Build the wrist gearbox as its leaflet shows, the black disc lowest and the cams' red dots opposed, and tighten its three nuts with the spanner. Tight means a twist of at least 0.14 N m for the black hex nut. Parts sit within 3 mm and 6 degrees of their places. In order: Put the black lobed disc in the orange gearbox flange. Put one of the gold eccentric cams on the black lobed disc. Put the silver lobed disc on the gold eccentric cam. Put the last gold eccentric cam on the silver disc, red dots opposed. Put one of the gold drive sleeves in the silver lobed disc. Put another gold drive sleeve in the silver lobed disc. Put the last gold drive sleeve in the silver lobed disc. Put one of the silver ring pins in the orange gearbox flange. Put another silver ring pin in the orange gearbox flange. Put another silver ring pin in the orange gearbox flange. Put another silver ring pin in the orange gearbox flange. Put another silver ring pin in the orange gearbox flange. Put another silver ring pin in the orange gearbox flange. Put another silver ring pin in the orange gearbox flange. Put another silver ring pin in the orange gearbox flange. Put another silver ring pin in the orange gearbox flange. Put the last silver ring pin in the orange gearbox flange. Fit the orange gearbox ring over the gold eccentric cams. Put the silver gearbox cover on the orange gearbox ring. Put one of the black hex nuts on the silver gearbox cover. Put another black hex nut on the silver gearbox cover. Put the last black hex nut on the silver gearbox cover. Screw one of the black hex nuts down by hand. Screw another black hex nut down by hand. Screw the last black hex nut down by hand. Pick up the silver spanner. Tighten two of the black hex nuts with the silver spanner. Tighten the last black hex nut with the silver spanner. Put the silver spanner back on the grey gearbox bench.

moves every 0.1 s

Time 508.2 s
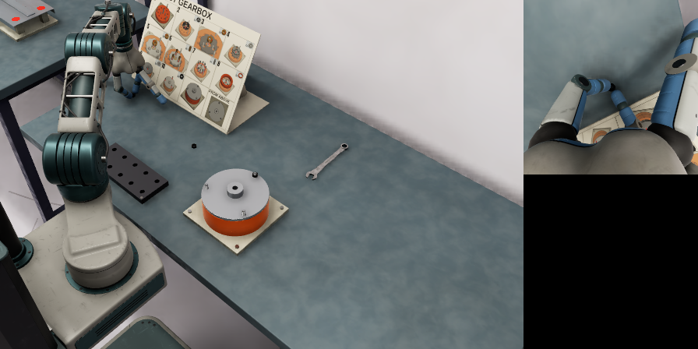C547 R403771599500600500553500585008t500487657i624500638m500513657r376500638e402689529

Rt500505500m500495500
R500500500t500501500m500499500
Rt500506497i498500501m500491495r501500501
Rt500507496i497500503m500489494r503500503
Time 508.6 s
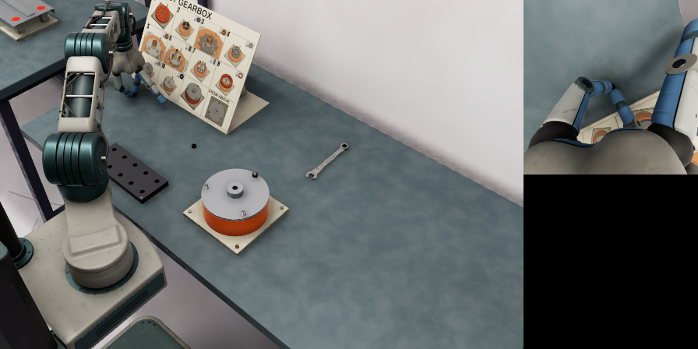C547 R403771599500600500553500585002t500490658i624500638m500510658r376500638e402689529

Ri495500504m500489494r504500504
Rt500506497i493500505m500490495r504500504
Rt500507496i494500505m500489494r504500503
R500497500t500508496i494500505m500488493
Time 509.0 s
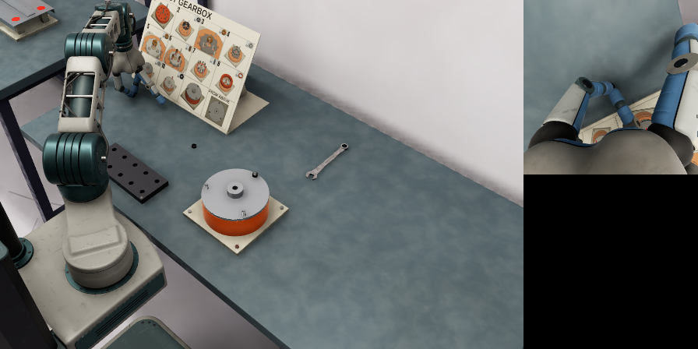C547 R403771599500600500553500585000t500492656i618500643m500508656r380500642e402689529

R500491500t500509495m500487492r503500502
R501483500i495500504m500485492r506500504
R501477498t500510494i497500502m500484490r507500505
R505478491t500511494m500483490r507500505
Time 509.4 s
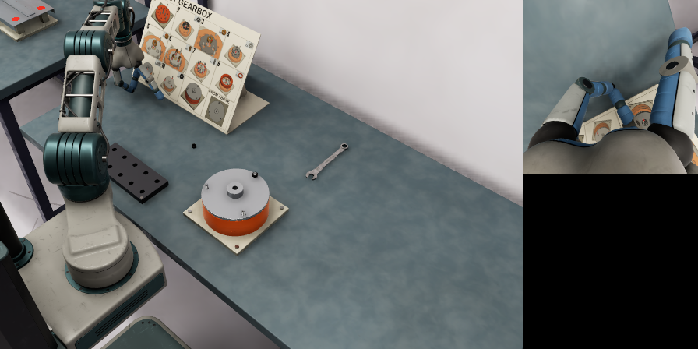C547 R403764599500600500553500585000t500492656i612500648m500508656r386500646e402687528

R511484481t500512493m500482488r505500504
R519488468i497500502m500481488r505500503
R525490457500501500500t500513492i496500502m500480487
R528491450t500514492i496500503m500479486r503500502
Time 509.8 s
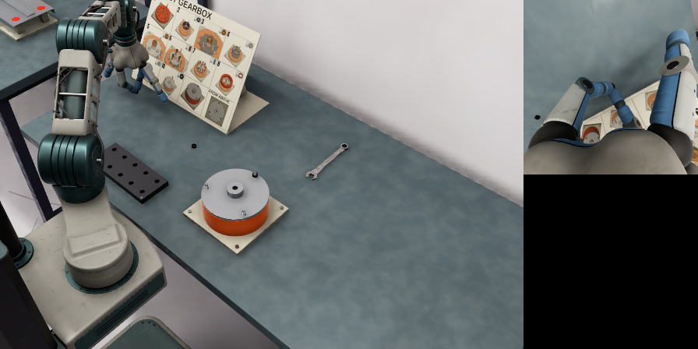C547 R410759586500600501554500584000t500492656i610500649m500508656r393500651e404673517

R530491447t500515491i496500502m500478485r503500502e503469461
R531491447i496500502m500477484r503500502
R530490446t500516490i498500501m500476483r503500502
R531491447t500517489i496500502m500475482r503500501
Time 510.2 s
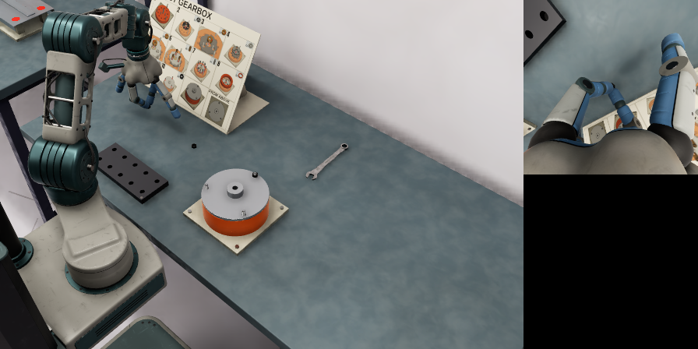C547 R423755564500600501554499584000t500493656i605500652m500508656r396500653e405660500

R531491447i496500502m500474481
R531491447t500518488m500473480r502500501
R531491447t500519488i496500502m500472479r503500502
R532491447499501500500
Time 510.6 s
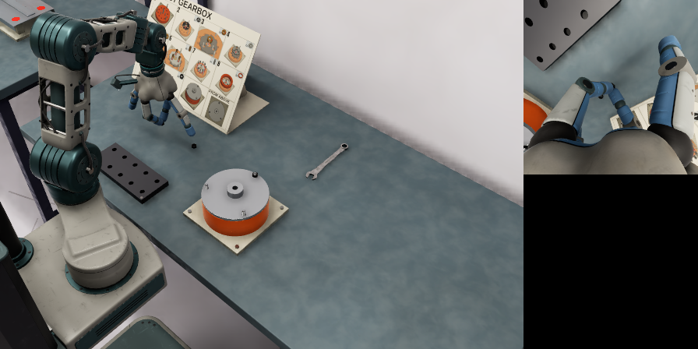C547 R435752541500600501554499584000t500493656i601500654m500508656r398500654e406653484

R531491447t500519487i497500502m500471478r504500502
R531491447
R532491447
R532491447
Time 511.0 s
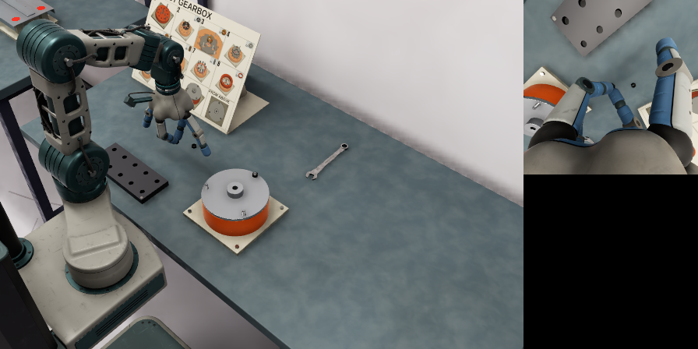C547 R448748519500600501554499584000t500493656i599500656m500508656r402500656e404650471

R532491447
R532491447
R531491448498501500500
R528493453
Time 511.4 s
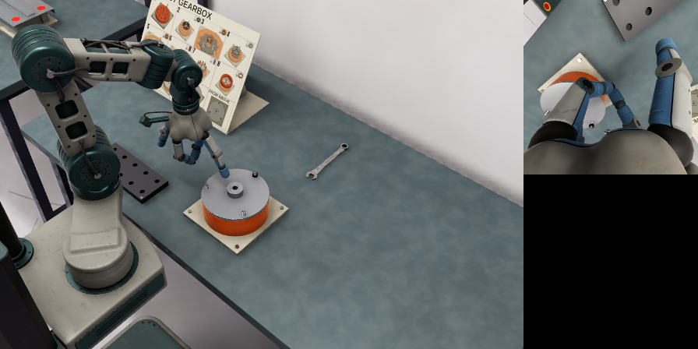C547 R461744496500600501555499584000t500493656i598500656m500508656r402500656e402650466

R523496461
R517501473
R511508485
R505509493
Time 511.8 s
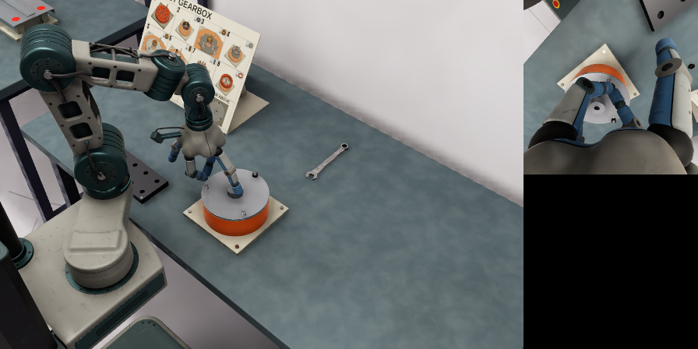C547 R468745484500600500555500584000t500493656i598500656m500508656r402500656e404650468

hold
hold
hold
hold
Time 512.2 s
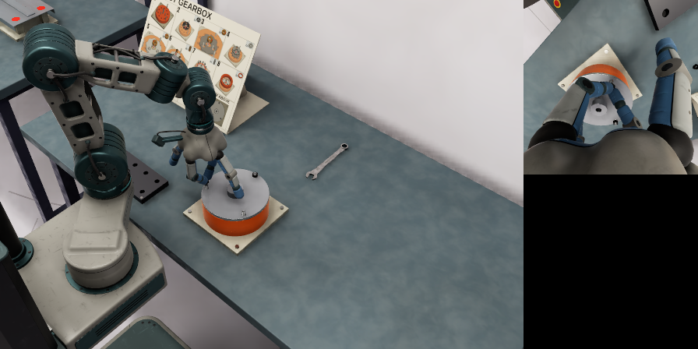C547 R468746484500600500555500584000t500493656i598500656m500508656r402500656e405650468

R500501500
R500503500
R500505500
R500506500
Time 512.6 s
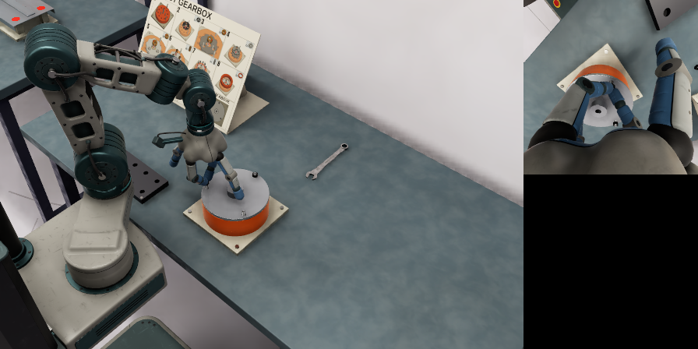C547 R468748484500600500555500584000t500493656i598500656m500508656r402500656e405650468

R500506500
R501505500
R500504500
hold
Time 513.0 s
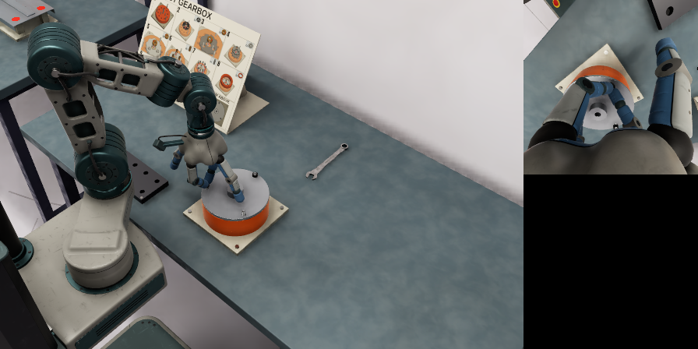C547 R468750484500600500555500584000t500493656i598500656m500508656r402500656e407650468

R500501500
hold
hold
hold
Rt500513491i505500497m500478484r494500497
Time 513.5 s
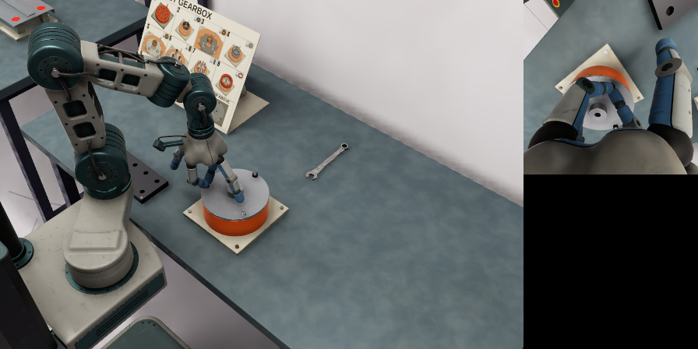C547 R468750484500600500555500584000t500493656i598500656m500508656r402500656e407650468

Rt500501498i514500492m500495495r485500491
Rt500491501i523500484m500508500r481500488
Rt500489502i520500486m500511502r482500488
Ri513500490r485500489
